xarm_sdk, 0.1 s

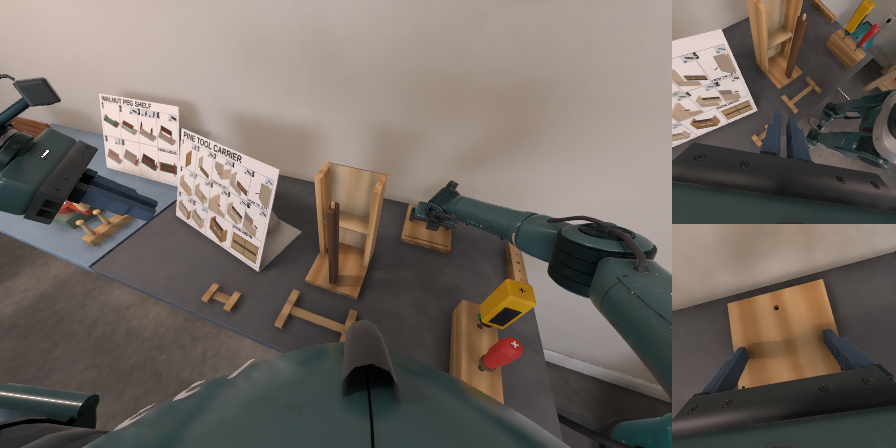R 690 -245 30, 52 -14 -84, -26 -97 0, 105. L 339 314 356, 28 -57 -77, -91 -42 -2, 9. Base. Head 6 46. Camera 107 8 590, 70 7 -71, 10 -100 0
right.set_servo_cartesian([690.3, -245.5, 30.5, 180.0, -33.0, -15.2])
right.set_gripper_position(808)
left.set_servo_cartesian([339.0, 313.8, 355.9, -178.2, -39.3, -66.5])
left.set_gripper_position(69)
base.move(0.0, 0.0, 0.0)
head.move(5.7, 45.7)

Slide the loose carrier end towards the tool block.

right.set_servo_cartesian([689.7, -244.2, 23.5, 180.4, -32.6, -14.7])
right.set_gripper_position(809)
left.set_servo_cartesian([341.0, 313.4, 355.9, -178.3, -39.2, -66.4])
left.set_gripper_position(73)
base.move(0.1, 0.1, 0.0)
head.move(5.6, 45.7)
